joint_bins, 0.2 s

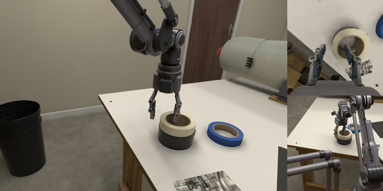R joints 21 47 128 2 87 -26, 535 -195 80, 7 1 -100, 9 -100 0, 58. Camera 29 -284 368, 87 28 -40, 33 -94 6

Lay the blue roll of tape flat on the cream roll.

131 122 112 129 126 125 139
